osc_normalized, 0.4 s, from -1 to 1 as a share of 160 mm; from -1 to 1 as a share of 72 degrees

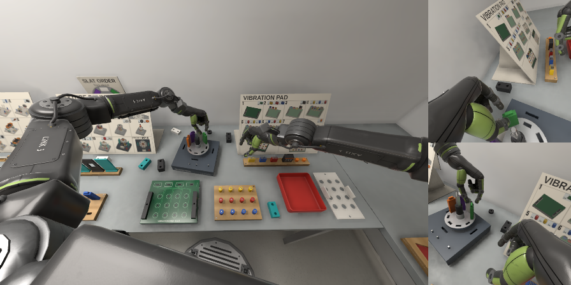R 480 -7 164, -17 38 -91, 91 42 0, 28, tips 15 17 124, 15 77 125, 6 43 74, -10 40 66, -21 39 59. L 566 194 136, -22 -31 -93, -79 61 -2, 7, tips 15 -32 124, 16 -63 125, 7 -43 74, -10 -41 65, -21 -39 59. Base. Camera 100 20 610, 64 16 -75, 25 -97 0

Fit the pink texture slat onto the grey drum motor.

[0.000, 0.000, 0.000, 0.000, 0.000, 0.000, 0.42, 0.000, 0.000, 0.000, 0.000, 0.000, 0.000, 0.000, 0.000, 0.000, 0.000, 0.000, 0.000, 0.000, 0.000, 0.000, -0.011, 0.102, 0.202, 0.007, 0.015, 0.026, 0.86, 0.000, 0.000, 0.000, 0.000, 0.000, 0.000, 0.000, 0.000, 0.000, 0.000, 0.000, 0.000, 0.000, 0.000, 0.000, 0.000, 0.000, 0.000]
